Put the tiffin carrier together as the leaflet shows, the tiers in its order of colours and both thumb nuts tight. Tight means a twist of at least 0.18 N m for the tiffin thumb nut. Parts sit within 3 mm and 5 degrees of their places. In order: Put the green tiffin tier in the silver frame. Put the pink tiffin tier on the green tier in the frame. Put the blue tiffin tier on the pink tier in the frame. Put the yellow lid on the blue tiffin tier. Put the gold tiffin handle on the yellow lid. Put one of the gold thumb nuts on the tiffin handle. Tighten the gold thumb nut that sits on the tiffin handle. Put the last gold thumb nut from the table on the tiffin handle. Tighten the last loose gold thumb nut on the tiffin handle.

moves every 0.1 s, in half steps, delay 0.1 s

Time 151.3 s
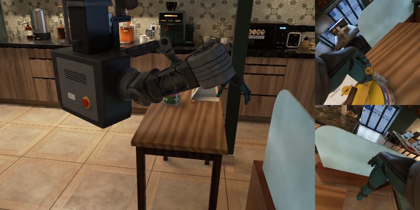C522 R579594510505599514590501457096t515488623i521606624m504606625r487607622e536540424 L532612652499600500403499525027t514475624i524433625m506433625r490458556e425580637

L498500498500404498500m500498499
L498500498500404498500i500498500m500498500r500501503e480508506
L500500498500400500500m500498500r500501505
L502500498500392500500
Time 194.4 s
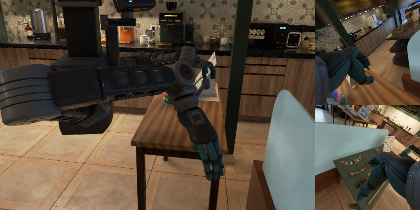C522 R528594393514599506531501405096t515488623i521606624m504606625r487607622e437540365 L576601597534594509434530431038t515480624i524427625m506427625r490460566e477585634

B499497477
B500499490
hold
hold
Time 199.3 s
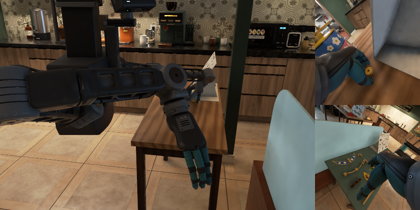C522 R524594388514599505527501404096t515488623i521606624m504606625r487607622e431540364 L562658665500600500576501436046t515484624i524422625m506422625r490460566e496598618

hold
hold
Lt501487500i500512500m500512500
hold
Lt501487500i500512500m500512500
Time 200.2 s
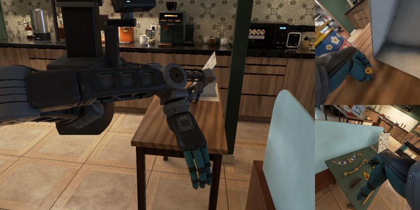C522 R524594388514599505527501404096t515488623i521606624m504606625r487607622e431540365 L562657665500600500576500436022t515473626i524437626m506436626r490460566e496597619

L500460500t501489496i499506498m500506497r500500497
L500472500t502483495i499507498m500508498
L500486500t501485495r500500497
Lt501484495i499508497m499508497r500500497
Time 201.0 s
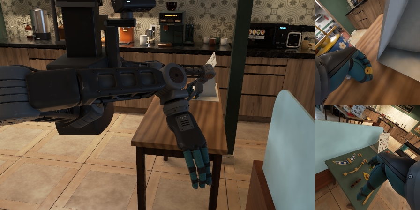C522 R524594388514599505527501404096t515488623i521606624m504606625r487607622e431540365 L562651665500600500576501436019t515472624i524438625m506437626r490460560e495595620

L500444502500512500500
L492414508500522500500r500499498
L483394513500528500500
L474386517500534500500
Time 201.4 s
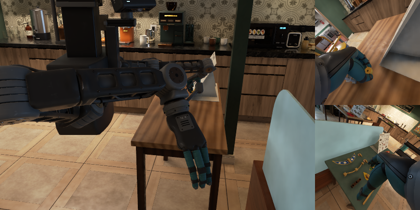C522 R524594388514599505527501404096t515488623i521606624m504606625r487607622e431540364 L560635666500600501567501426019t515472624i524438626m506437626r490459557e488590627

L467388521500538502500r500499499
L458396524500540502500e429456544
L451404526498540500500
L444412531498540500500r500499499
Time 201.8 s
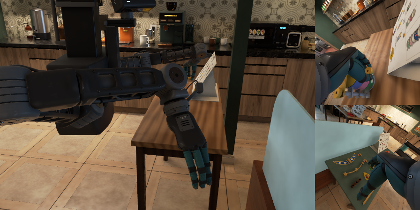C522 R524594388514599505527501404096t515488623i521606624m504606625r487607622e431540364 L552614671500600501544501410019t515472624i524438626m506437626r490458556e474582636

L439414534500540500500
L426422537500540500500
L414432539500540500500
L402458546500538502500
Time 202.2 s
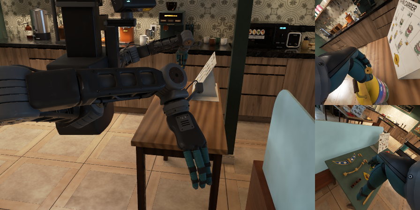C522 R524594388514599505527501404096t515488623i521606624m504606625r487607622e431540364 L538598678500600501517501402019t515472624i524438626m506437626r490457555e454575642

L401486550498536500500
L415522545498530500500
L438546532498524500500e410480491
L470552514500516500500e450494493
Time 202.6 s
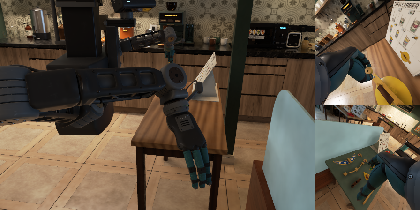C522 R524594388514599505527501404096t515488623i521606624m504606625r487607622e431540364 L520602687499600500494500400019t515472624i524438626m506437626r490457555e431567641

L491542504e479494495
L500526500e494498499
hold
hold
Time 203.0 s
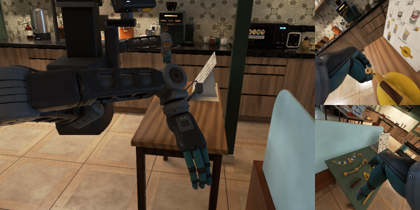C522 R524594388514599505527501404096t515488623i521606624m504606625r487607622e431539364 L520606687500600501492501400019t515472624i524438626m506437626r490457555e428567641

hold
hold
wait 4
L502502500
L506506499
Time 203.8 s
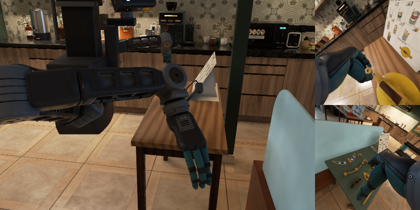C522 R524594388514599505527501404096t515488623i521606624m504606625r487607622e431539364 L520606687500600501492501400019t515472624i524438626m506437626r490457555e428567641

L504512499498500500500t500485496
L502516500
L500520500
L502520498
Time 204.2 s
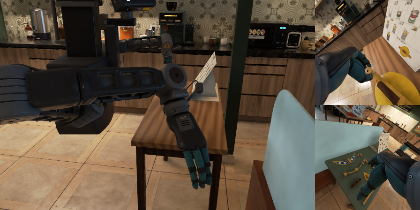C522 R524594388514599505527501404096t515488623i521606624m504606625r487607622e431539364 L520610687500600500492500400019t515472624i524438626m506437626r490457555e429567641

L502518498
L500516500
hold
L496512499
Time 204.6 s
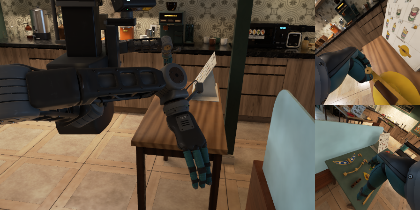C522 R524594388514599505527501404096t515488623i521606624m504606625r487607622e431539364 L521611687501600500492500400019t514473624i524438625m506438625r490457555e429567641

hold
hold
L496502499
L494496499
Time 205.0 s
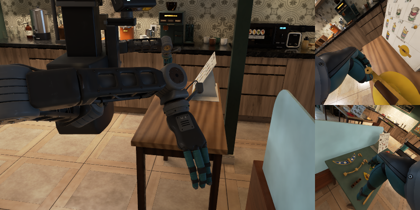C522 R524594388514599505527501404096t515488623i521606624m504606625r487607622e431539364 L521611687500600500492500400019t515472624i524438625m506438625r490457555e429567641

L496500501
L498504502
L500506500
L500508500
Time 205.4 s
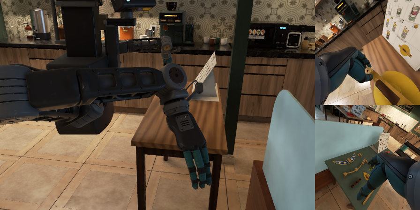C522 R524594388514599505527501404096t515488623i521606624m504606625r487607622e431539364 L520612687500600500492500400019t514472624i524438625m506438626r490457555e428567641

hold
hold
L500500502
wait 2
L500502502500506500500
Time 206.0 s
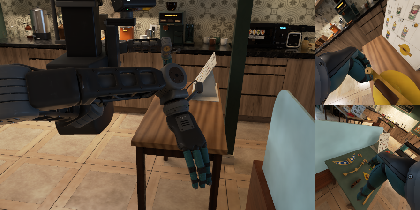C522 R524594388514599505527501404096t515488623i521606624m504606625r487607622e431539364 L520613687500600500492500400019t514473625i524439625m506438625r490457555e428567641

L500504502500518500500
L500504500500556500500
L498504500500590500500
L496504499500602500500
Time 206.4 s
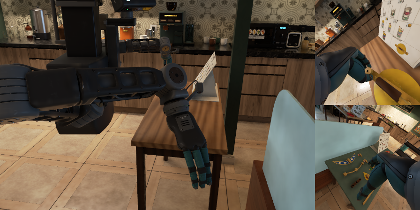C522 R524594388514599505527501404096t515488623i521606624m504606625r487607622e431539364 L520613687500600500459500409019t515473625i524439625m506439625r490457555e422565639

L496504499500596500500e460486485
L496504499500592500500
L494504499500590500500
L494504499500588500500
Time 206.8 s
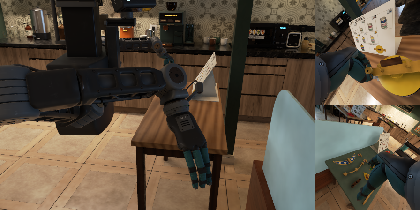C522 R524594388514599505527501404096t515488623i521606624m504606625r487607622e431540364 L520613687500600500412500452019t516472625i524438625m506438625r490457555e417565638

L494504501500588500500
L494504501500592500500
L494504501500596500500t498486496i498510497
L496504501500606500500
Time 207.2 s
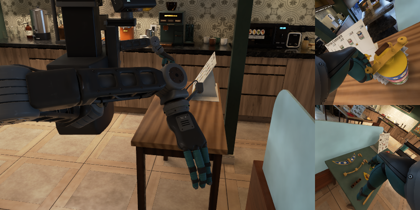C522 R524594388514599505527501404096t515488623i521606624m504606625r487607622e431540364 L519613687501600500400501504019t516471624i524437626m506437626r490457555e424571640

L496504501500600500500
L496502501500564500500
hold
hold
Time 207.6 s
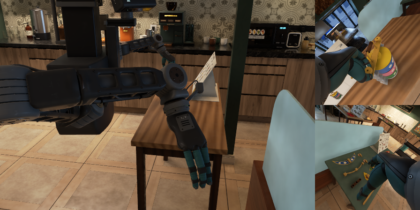C522 R524594388514599505527501404096t515488623i521606624m504606625r487607622e431540364 L519613687502600500417501556019t514471624i524437626m506437626r490457555e437573642

hold
L497500503500494502500t500488497i499509497m500508496
L499498504500482502500t500495499i499504499m500504499
L497498503502446502500t500501500i500499500m500499500
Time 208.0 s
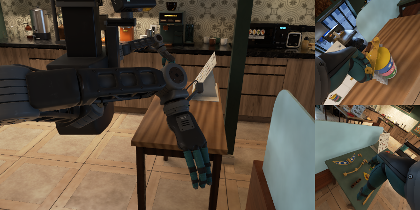C522 R524594388514599505527501404096t515488623i521606624m504606625r487607622e431540364 L519613687501600499414501552019t514472624i524437626m506437626r490457555e436573642

L495498503502412502500t500502500i499497500m500497500e411492487
L495500503500398500500t500504500i500496500m500495500
L498500502500402498500t500506500i499493499m500493499r500501503
L500500500500408498500t501504500i499494499r500503506
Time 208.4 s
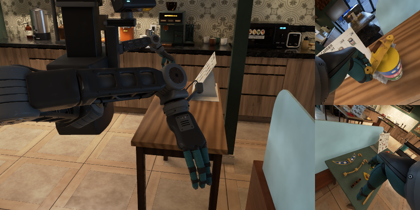C522 R524594388514599505527501404096t515488623i521606624m504606625r487607622e431540364 L519613687499600500400499491029t514475625i524431626m506431626r490457556e420570639

L500498498500412498500m501497499r500502508
L501498496500414498500i500499500r500502506
L503498497500414500500i500501500r500500505e501472496
L502500498500412500500m500501500e514490503
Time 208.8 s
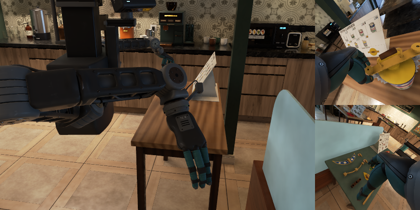C522 R524594388514599505527501404096t515488623i521606624m504606625r487607622e431540364 L519613686500600500423500436034t515477624i523428625m507428625r490460564e416562637

L504498501500408500500i500501500
L503498503500398500500
L502500502500402500500e563520520
L502500500502438500500
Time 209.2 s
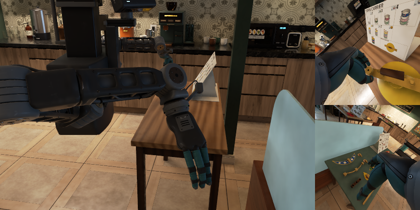C522 R524594388514599505527501404096t515488623i521606624m504606625r487607622e431540364 L519612687500600500480500402034t515478624i523429625m506429625r490460566e425564640

L500500500
hold
hold
L502502498t500497500i500501500m500502500
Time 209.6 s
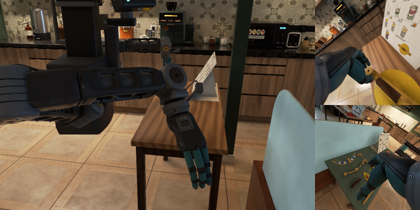C522 R524594388514599505527501404096t515488623i521606624m504606625r487607622e431540364 L519612687500600501490501401034t515478624i523429625m506429625r490460566e427565640

L502504498500504500500t500488500i500511500m500511500
L502506498500506500500t500489500
L500504498500506500500t500500499i500510500m500505500
L500502500498506500500t500497499i500501500
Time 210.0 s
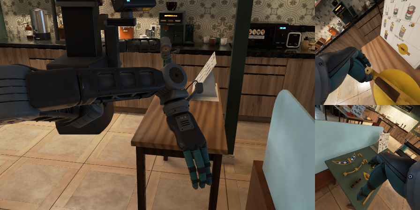C522 R524594388514599505527501404096t515488623i521606624m504606625r487607622e431540364 L520613687500600501487501401022t515473625i524436626m506436626r490460566e427565640

L500502498498516500500t501491498i500501499m500503499
L501502496500550500500t501486497i499503498m500505498r500500497
L498502498500586500500t501485496i499505498m500506498
L498502498500598500500i499506498r500500497
